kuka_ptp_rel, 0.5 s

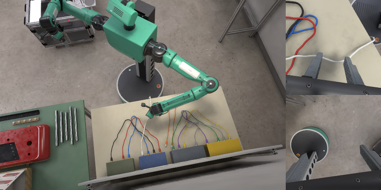R joints 47 90 -15 129 -69 114 -137, 347 -433 375, 0 0 -100, 0 -100 0, 110. L joints 87 87 -105 126 94 -65 -55, 399 370 119, 1 -31 -95, -100 -1 0, 46. Torso joints 676. Base. Camera 729 568 1546, -28 -21 -94, -53 84 -3

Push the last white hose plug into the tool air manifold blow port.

R: PTP_REL {A1 -2.17, A2 -0.09, A3 2.20, A4 -0.01, A5 -0.04, A6 0.08, A7 0.02}
L: PTP_REL {A1 3.08, A2 -2.08, A3 -9.22, A4 5.49, A5 -1.95, A6 -3.85, A7 -25.86}
L: GRIP(49.6)
